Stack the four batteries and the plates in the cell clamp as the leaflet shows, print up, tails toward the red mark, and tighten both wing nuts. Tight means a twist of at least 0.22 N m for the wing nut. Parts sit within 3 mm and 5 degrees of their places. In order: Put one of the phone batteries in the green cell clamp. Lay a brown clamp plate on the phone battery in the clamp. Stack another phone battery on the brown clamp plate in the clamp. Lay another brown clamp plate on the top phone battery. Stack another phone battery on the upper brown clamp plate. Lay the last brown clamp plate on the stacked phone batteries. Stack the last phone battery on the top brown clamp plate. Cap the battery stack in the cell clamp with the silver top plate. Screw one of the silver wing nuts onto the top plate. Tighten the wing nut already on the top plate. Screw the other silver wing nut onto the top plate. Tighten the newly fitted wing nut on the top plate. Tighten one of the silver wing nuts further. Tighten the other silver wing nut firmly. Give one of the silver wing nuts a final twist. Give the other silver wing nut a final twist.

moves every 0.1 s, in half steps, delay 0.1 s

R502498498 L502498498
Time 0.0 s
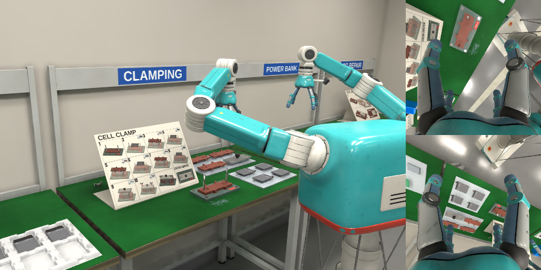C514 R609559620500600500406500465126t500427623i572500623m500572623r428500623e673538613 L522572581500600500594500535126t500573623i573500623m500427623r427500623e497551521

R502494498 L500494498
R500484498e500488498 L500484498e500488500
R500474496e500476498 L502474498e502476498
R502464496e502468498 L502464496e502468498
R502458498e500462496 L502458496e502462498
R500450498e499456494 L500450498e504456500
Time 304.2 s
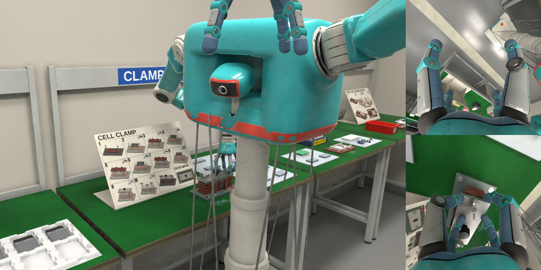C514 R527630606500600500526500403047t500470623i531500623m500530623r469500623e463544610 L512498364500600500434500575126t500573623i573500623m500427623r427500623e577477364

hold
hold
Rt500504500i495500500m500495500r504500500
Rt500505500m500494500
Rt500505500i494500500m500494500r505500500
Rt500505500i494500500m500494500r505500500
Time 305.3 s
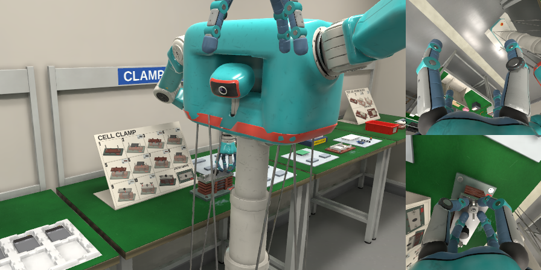C514 R527630606500600500526500404024t500481623i519500623m500518623r479500623e463544610 L512498365500600500434500575126t500573623i573500623m500427623r427500623e576477364

Rt500505500i495500500m500495500r505500500
Rt500505500i495500500m500495500r505500500
Rt500501500i500500499m500495500r505500500
Rt500499500m500499500r505500500
Ri500500499m500500499r505500500
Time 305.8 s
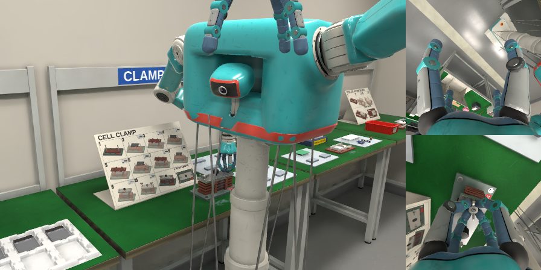C514 R528630606500600500526500404014t500485624i515500623m500513624r486500623e463543610 L512498365500600500434500575126t500573623i573500623m500427623r427500623e576477364

Rr506500500
Rt500506498i494500498m500492497r506500497
Rt500510496i488500495m500486494r511500493
Ri488500494m500486493r511500492
hold
R502496502500502500500t500508495i488500494m500487493r510500494
R502496502500510500500
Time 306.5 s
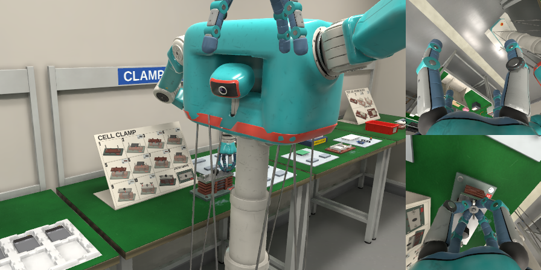C514 R527630606500600500526500404011t500486623i515500623m500511623r489500622e463544610 L512498364500600500434500575126t500573623i573500623m500427623r427500623e576477364

R502496502500522500500t500510495i486500493m500485492r512500494
R502496502500536500500r513500493
R502496502500546500500t500512494i484500491m500483490r514500492
R502496502500550500500
R504496502500552500500
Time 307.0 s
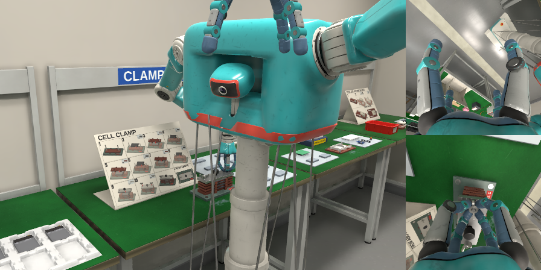C514 R527630606500600500501500400011t500486623i514500622m500510623r489500622e464542612 L512498364500600500434500575126t500573623i573500623m500427623r427500623e576477364

R504496500500552500500
R504496500500550498500
R504496500500550498500
R504496500500552500500
R504496498500552500500r513499493
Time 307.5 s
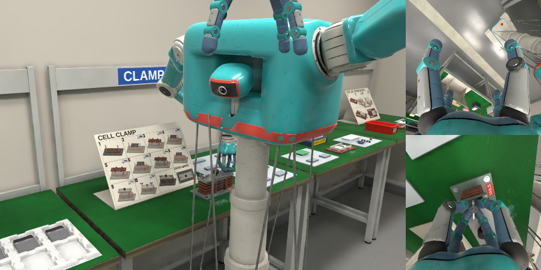C514 R527630606500600500455500411011t500486623i514500622m500510623r489500622e466538615 L512498365500600500434500575126t500573623i573500623m500427623r427500623e576477364

R504496498500552500500
R504496498500552500500
R504496498498552498500e507494505
R504496498498552498500
R504496496500552500500
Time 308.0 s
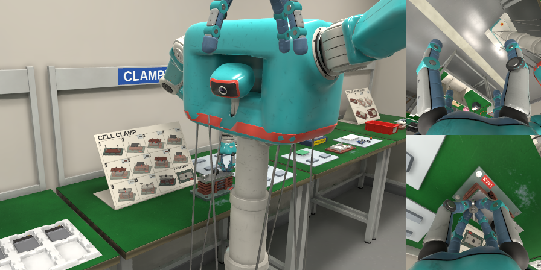C514 R527630607500600500418500443011t500486623i514500622m500510623r489500622e469535617 L512498365500600500434500575126t500573623i573500623m500427623r427500623e576477364

R504496496500552500500
R504494496498550500500i485499491r512499493
R504494496498550500500i485499491r512499493
R503496494500552500500i485499492r512499493
R503496494500552500500i485499492r512499493
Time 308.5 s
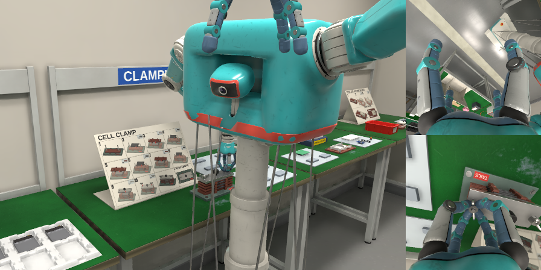C514 R527630607500600500401500487011t500486623i514500622m500510623r489500623e472532620 L512498365500600500434500575126t500573623i573500623m500427623r427500623e576477364

R503494494498552500500i485499492m499483490r512499493
R503496494498552498500i485499492m499483490r512499493
R501496494500552498500i485498492m499483490r512498493
R501494492500552500500t500512493i485498492m499483490r512498494
R501494492498552502500i485498492m499483490r512498494
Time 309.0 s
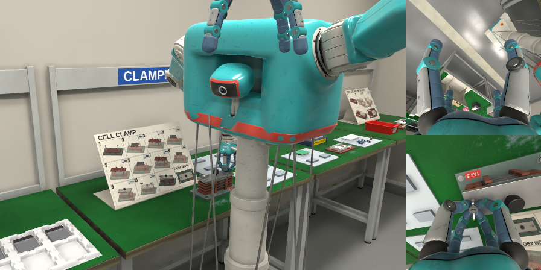C514 R528630607501600501406500535011t500486623i514500622m500510623r489500622e474529621 L512498365500600500434500575126t500573623i573500623m500427623r427500623e576477364

R499496492498552500500i485498492m499483490r512498494e506494503
R499496494498552500500i485498492m499483489r513498493
R499494494498552500500i485498492m499483489r512498493
R499496492500550500500i485498492m499483489r512498493
R497496492500552500500i485498492m499483490r512498494
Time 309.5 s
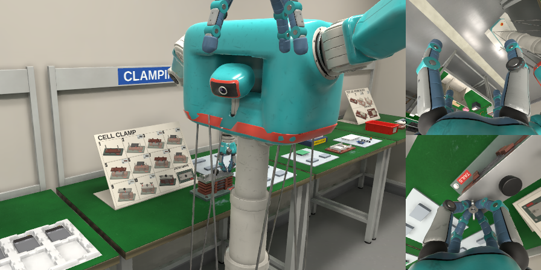C514 R528630607501600500434500575011t500486623i514500622m500510623r489500623e477526623 L512498365500600500434500575126t500573623i573500623m500427623r427500623e576477364

R497494494498552502500i485498492m499483490r512498494
R497496494498552502500i485498492m499483490r512498494
R497496494500550500500i485498492m499482489r512498493
R495496494500550500500i485498492m498482489r512498493
R495496494498552502500i485498492m498482489r512498493
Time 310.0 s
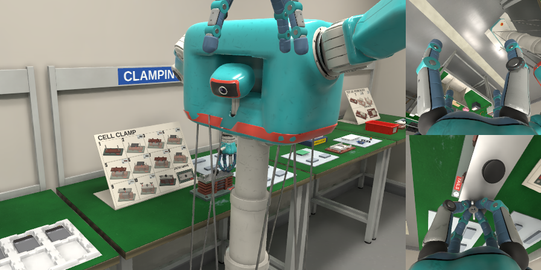C514 R528630607501600501477500597011t500486623i514500622m500511623r489500623e481524624 L512498365500600500434500575126t500573623i573500623m500427623r427500623e576477364

R495496494498552502500i486498492m498482489r512498493
R495496494500550500500i486498492m498482489r512498493e508494503
R495496494500550500500i486498492m498482489r512498493
R495496494500552502500i485498492m498482489r512498494e502498500
R495496494500552502500i486498492m498482489r512498494e496502498
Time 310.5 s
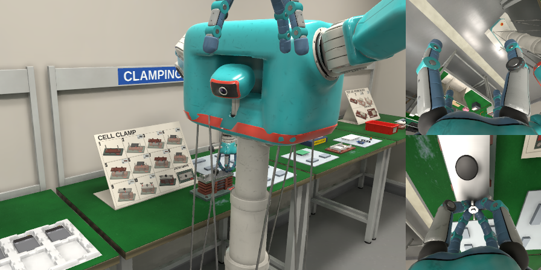C514 R528630607501600500520499598011t500486623i514500622m500511623r489500623e484521625 L512498365500600500434500575126t500573623i573500623m500427623r427500623e576477364

R496496496500552502500i486498492m498482489r512498494
R496496496500552502500i486498492m498482489r512498494e504494502
R496496496498550502500i486498492m498482489r512498493e496500498
R496496496498550500500i486498492m498482489r512498493
R494496497500552500500i486498492m498482489r512498493e496498500
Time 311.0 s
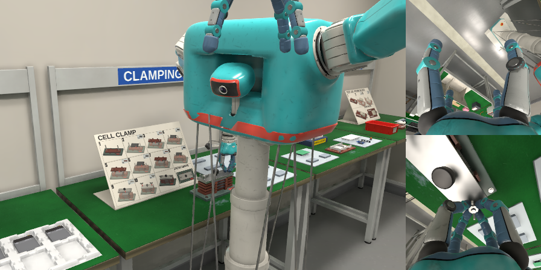C514 R528630607501600500567500574011t500486623i514500622m500511623r489500623e485521625 L512498365500600500434500575126t500573623i573500623m500427623r427500623e577476364

R494496497500552502500i485498492m498482489r512498494e494502501
R494494497500552502500i485498492m498482489r512498494
R494494499500552502500i485498492m498482489r512498494e496500500
R496496498500550500500t499513493i485497492m498482489r512498494
R496494498500550500500i485497492m498482489r512498493
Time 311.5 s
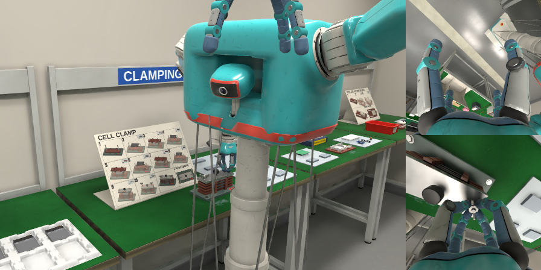C514 R528630606501600500594500534011t500486623i514500622m500511623r489500623e485521625 L512498365500600500434500575126t500573623i573500623m500427623r427500623e576477364

R496494500500550502500i485497492m498482489r512498493e508492501
R496496500500540502500i485497492m498482489r512498493
R496496500502530500500i485497492m498482489r512498494
R496494500502516500500i485497492m497482489r512498494
Ri485497492m497482489r512498494
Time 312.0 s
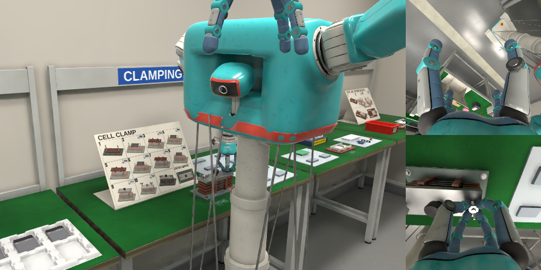C514 R528630606501600500600499494011t500486623i514500622m500511623r489500623e487520626 L512498365500600500434500575126t500573623i573500623m500427623r427500623e577477364

Rt499512493i485497492m497482489r512498493
Rt499512493i485497492m497482489r512498493
Rt499512493i485497492m497482489r512498493
Ri485497492m497482489r512498494
Ri485497492m497482489r512498494
Ri485497492m497482489r512498494
Ri485497492m497482489r512498493
Ri485497492m497482489r512498493
Rt500509495i489498494m498486492r509498495
Rt500503499i496499499m499495498r503499499
Rt500499500i501500500m500501500r499500500
Rt500498500i502500500m500502500r498500500
Rt500497499i503500499m500503499r497500499
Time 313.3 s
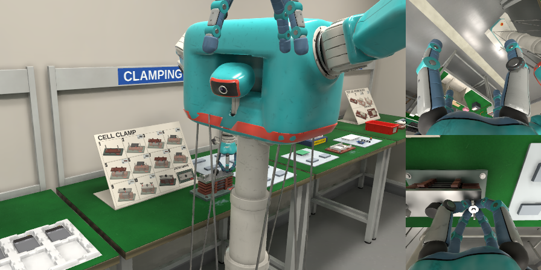C514 R528630606501600500600499492013t500485623i515500623m500512624r488500623e487520626 L512498365500600500434500575126t500573623i573500623m500427623r427500623e577477364

Rt500496499i504500499m500503499r496500499
Rt500488500i512500500m500514499r486500500
Rt500487501i514500501m500519500r484500501
Ri510500501m500514500
Rm500506500r493500500
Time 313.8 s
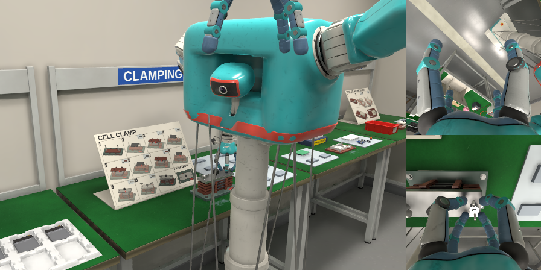C514 R528630606501600500600500492037t500474623i525500623m500524623r476500623e486520626 L512498365500600500434500575126t500573623i573500623m500427623r427500623e577477364

hold
Rt500499500i501500500
hold
hold
R500498500498480500500
R500498500498456500500
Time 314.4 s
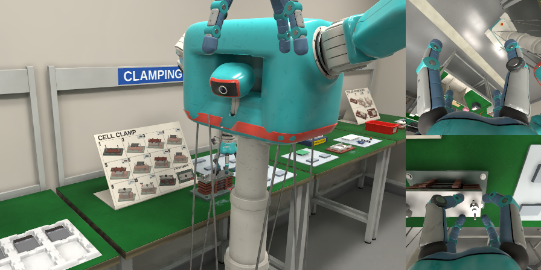C514 R528630606501600500600499494048t500469623i530500623m500531623r470500623e486520626 L512498365500600500434500575126t500573623i573500623m500427623r427500623e577477364

R500496500500432500500
R502496500500412500500
R500498500500404500500
R500498502500402500500
R500496502500402500500e473522491
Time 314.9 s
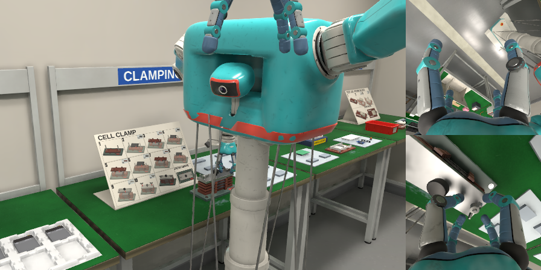C514 R528630606501600500577500564048t500469623i530500623m500531623r470500623e482523624 L512498365500600500434500575126t500573623i573500623m500427623r427500623e577477364

R500496502500404500500
R500498500500404500500
R502498500500404500500
R500498498498402500500
R500496500498402500500e476522484
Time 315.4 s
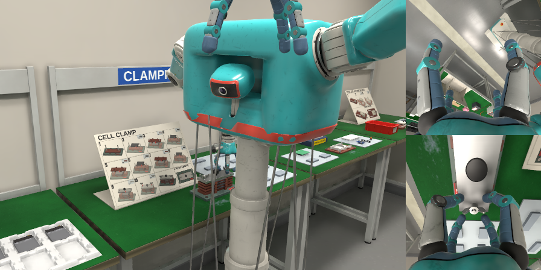C514 R528630606500600500495500600048t500469623i530500623m500531623r470500623e476528622 L512498365500600500434500575126t500573623i573500623m500427623r427500623e576477364

R500498500500404500500
R498498500500404500500
R500498502500402500500
R500496502500402500500
R500496500500404500500e480524482
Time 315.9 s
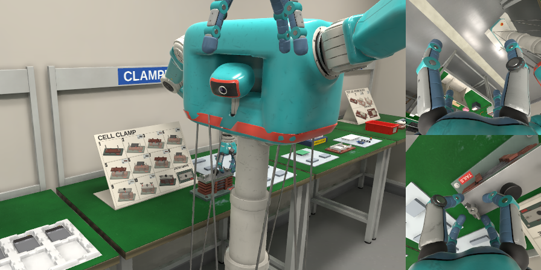C514 R528630606500600500417500555048t500469623i530500623m500531623r470500623e470534618 L512498365500600500434500575126t500573623i573500623m500427623r427500623e577477364

R500498498500404500500
R500498498500402500500
R502496502500402500500
R502496502500402500500e484526480
R500498500500404500500
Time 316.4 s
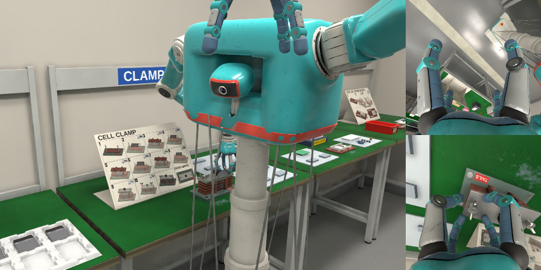C514 R528629606500600500406500466048t500469623i530500623m500531623r470500623e465540614 L512498364500600500434500575126t500573623i573500623m500427623r427500623e577477364

R500498500500404500500e490516485
R500496500500404500500e495508492
R500496500500402500500e500502498
R500498500500406500500e502498502
R502498500500424500500e504496504
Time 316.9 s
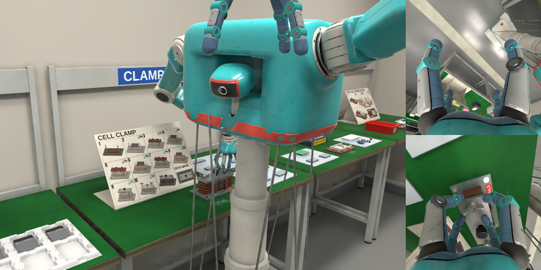C514 R528629606500600500470500405048t500469623i530500623m500531623r470500623e463544610 L512498365500600500434500575126t500573623i573500623m500427623r427500623e576477364

R500498500500444500500
R500496500500470500500
hold
hold
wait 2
R500498502
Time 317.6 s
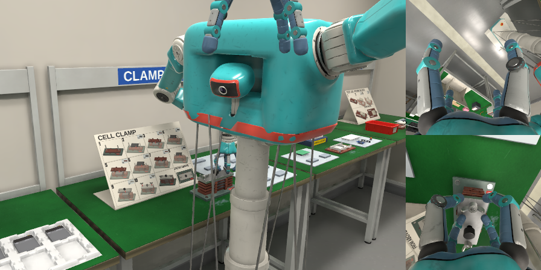C514 R528630606500600500504500400048t500469623i530500623m500531623r470500623e463544610 L512498365500600500434500575126t500573623i573500623m500427623r427500623e576477364

Rt500505500i496500500m500496500r504500500
Ri495500500r505500500
Rt500505500m500496500r505500500
Rt500505500i495500500m500495500r505500500
Rt500505500i495500500r505500500
Rt500505500i495500500m500496500r505500500
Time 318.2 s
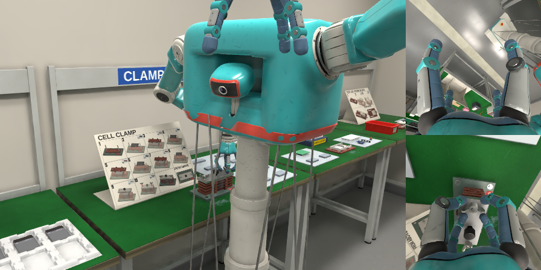C514 R528630606501600500504500400036t500476623i525500623m500525623r476500623e463544610 L512498365500600500434500575126t500573623i573500623m500427623r427500623e576477364

Rt500505500i495500500m500495500r505500500
Rt500505500i495500500r505500500
Rt500505500i495500500m500495500r505500500
Rt500505500i495500500m500495500r505500500
Rt500505500i495500500m500495500r505500500
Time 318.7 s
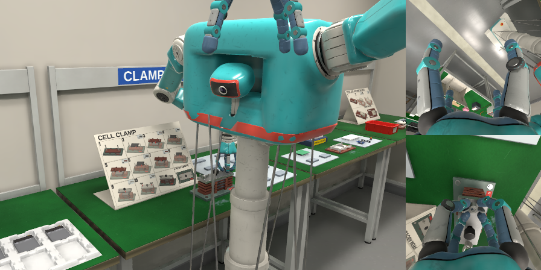C514 R528630606500600500504500400022t500484623i518500623m500519623r483500623e463544610 L512498365500600500434500575126t500573623i573500623m500427623r427500623e576477364

Rt500502500i495500500m500495500r505500500
Rt500500499i495500500m500495500r506500500
Ri499500500m500495500r506500500
Ri500500499m500495500r501500499
Rt500504499i493500497m500496498r506500497
Rt500509496i486500493m500491494r512500493
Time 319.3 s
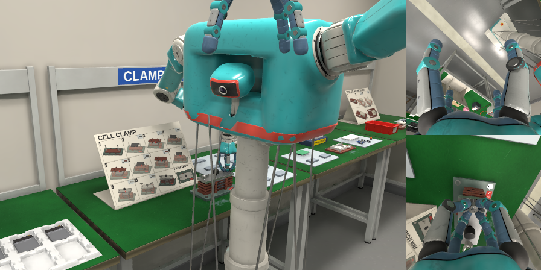C514 R528629606500600500504500400015t500485623i515500624m500513624r487500624e463543610 L512498364500600500434500575126t500573623i573500623m500427623r427500623e576477364

Rt500513494i481500490m500485491r518500490
Ri481500490m500485491r518500490
hold
Ri482500490
hold
R502496502500510500500
R502496502500522500500
R502496502500534500500
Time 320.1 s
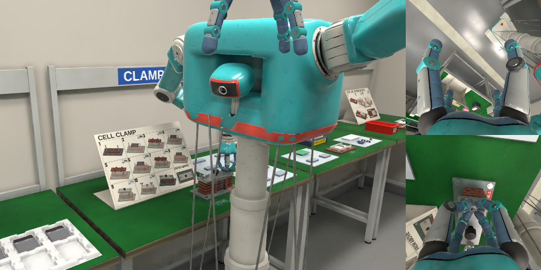C514 R527630606500600500499500400012t500486623i513500623m500511622r489500623e463543610 L512498364500600500434500575126t500573623i573500623m500427623r427500623e576477364

R502496502500542500500
R502496500500546500500
R502496500500548500500
R500496500500548500500
R500496500500546500500
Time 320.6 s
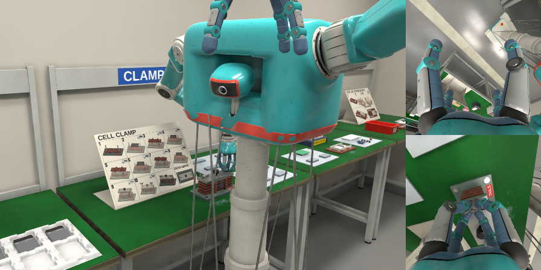C514 R528630607500600500458500409011t500487623i513500623m500512622r488500623e465540613 L512498365500600500434500575126t500573623i573500623m500427623r427500623e576477364

R500496500500546500500
R500496500500548500500
R500496500500548500500
R500496500500546500500
R500496500500546500500
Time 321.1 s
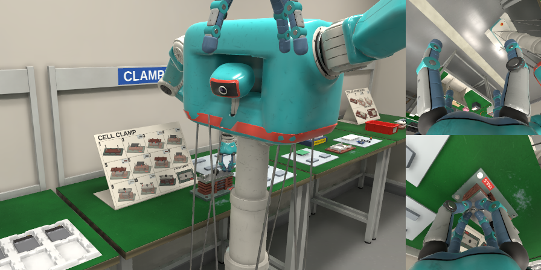C514 R528630607500600500423501436011t500487623i513500623m500512622r488500623e467537616 L512498365500600500434500575126t500573623i573500623m500427623r427500623e576477364

R502496498500548500500t500511494i483499490m501486492r518499490e505494506
R502496498500546500500i483499490m501486492r518499490
R502496498500546500500i483499491m501486492r518499490
R502496498500548500500i483499491m501486492r518499490
R500496498500548500500i483499491m501486492r518499490
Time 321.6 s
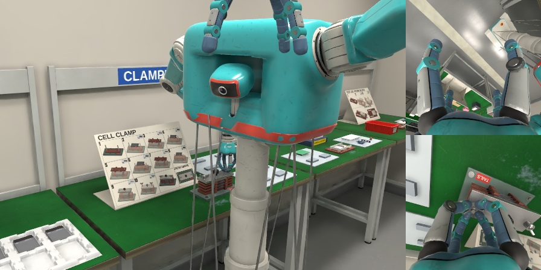C514 R528630607501600501403501476011t500487623i512500623m500512622r488500624e469534618 L512498365500600500434500575126t500573623i573500623m500427623r427500623e576477364

R502496498498546500500i483499491m501486492r518499490
R502496500498546500500i483499490m501486492r518499489
R500496498500548500500i483499490m501486492r518499489
R500496498500548500500i483499491r518499489
R500496498500546500500i483499491r518499490
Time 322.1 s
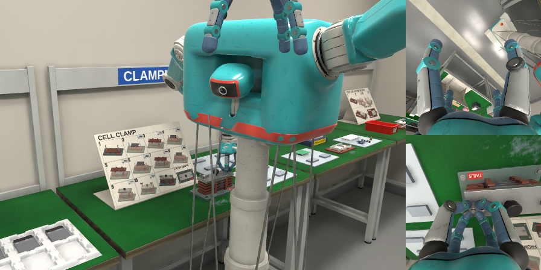C514 R528630607501600500402501521011t500487623i512500623m500512622r488500624e472531620 L512498365500600500434500575126t500573623i573500623m500427623r427500623e576477364

R500496498500546500500i483499491r518499490
R500496498500546500500i483499490r518499489
R500496498500548500500i483499490r518499489e506494503
R500496500500548500500i483498490r518499489
R500496498500548500500i483498490r518498489
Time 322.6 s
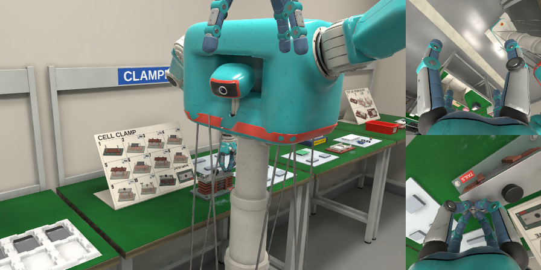C514 R528630607501600500421501562011t500487623i512500623m500512622r488500623e474529621 L512498365500600500434500575126t500573623i573500623m500427623r427500623e576477364

R500494498500546502500i483498490r518498489
R500494498500546502500i484498491r518498489
R500496498500548500500i484498491r518498489
R500494498500548500500i483498490r518498489
R498494498500546500500i483498491r518498490
